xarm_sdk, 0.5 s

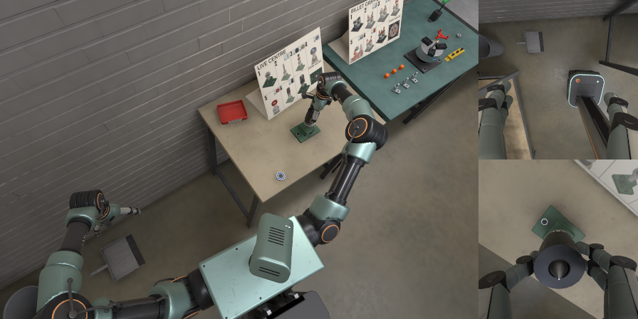R 518 -566 149, 0 1 -100, 76 -65 -1, 46, tips 0 -32 145, 12 31 146, -12 30 146. L 411 360 230, 0 0 -100, 0 -100 0, 126, tips 0 75 145, 12 -74 147, -12 -74 147. Base. Camera 39 107 1248, 35 -22 -91, -45 -89 4
right.set_servo_cartesian([518.4, -566.0, 149.0, -179.6, -0.2, 49.4])
right.set_gripper_position(308)
right.move_thumb(0.0, -32.2, 144.7)
right.move_index(11.5, 31.2, 146.3)
right.move_middle(-11.5, 30.0, 146.0)
left.set_servo_cartesian([410.7, 360.2, 229.9, -179.9, 0.1, 0.0])
left.set_gripper_position(850)
left.move_thumb(0.0, 75.2, 145.4)
left.move_index(11.5, -74.1, 146.5)
left.move_middle(-11.5, -74.1, 146.5)
base.move(0.0, 0.0, 0.0)

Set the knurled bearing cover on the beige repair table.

right.set_servo_cartesian([512.5, -573.0, 228.1, -179.6, 0.1, 46.1])
right.set_gripper_position(210)
right.move_thumb(0.0, 3.0, 130.7)
right.move_index(11.5, 3.0, 137.8)
right.move_middle(-11.5, 4.1, 137.8)
left.set_servo_cartesian([410.6, 361.2, 229.6, -180.0, 0.1, 0.0])
base.move(0.0, -0.1, 0.0)
